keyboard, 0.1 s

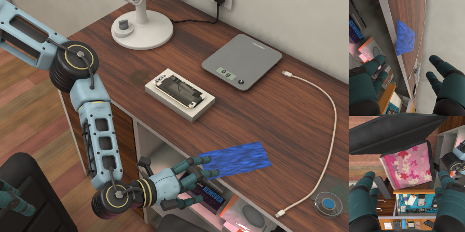R -257 480 203, 0 100 0, 67 0 75, 112, tips 19 -66 131, 19 66 131, -19 66 131, -19 -66 131. L 68 748 446, 84 34 41, 31 -94 15, 81, tips 19 49 132, 19 -48 132, -19 -48 132, -19 48 132. Camera 786, 1 76 65, 100 -1 0

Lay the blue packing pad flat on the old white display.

L> d2 f3 w1 x9 thumb 0 4 0 index 0 -2 1 middle 0 -2 1 ring 0 2 1
